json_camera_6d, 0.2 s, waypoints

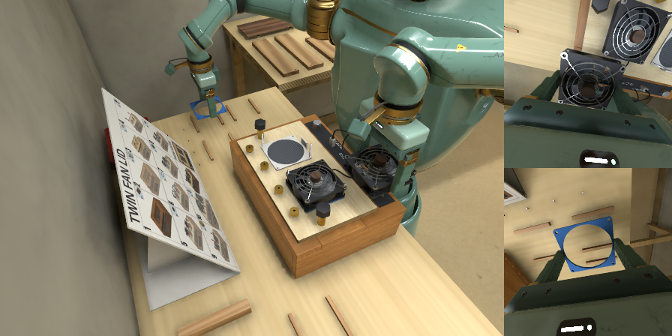R -134 -192 1024, 6 70 71, -39 -64 66, 91. L 233 -2 618, 7 70 71, -39 -64 66, 91. Base. Camera 660, -6 -70 -71
{"right": {"position": [-0.134, -0.192, 1.024], "rotation": [-0.919, 0.317, -0.236, -0.391, -0.640, 0.662], "gripper": 0.091}, "left": {"position": [0.233, -0.002, 0.618], "rotation": [-0.919, 0.321, -0.230, -0.389, -0.639, 0.663], "gripper": 0.091}, "base": [0.000, 0.000, 0.000]}

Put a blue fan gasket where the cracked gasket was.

{"right": {"position": [-0.095, -0.216, 0.924], "rotation": [-0.919, 0.317, -0.236, -0.390, -0.639, 0.663], "gripper": 0.081}, "left": {"position": [0.233, -0.002, 0.617], "rotation": [-0.918, 0.318, -0.234, -0.391, -0.640, 0.662], "gripper": 0.081}, "base": [0.000, 0.000, -0.001]}
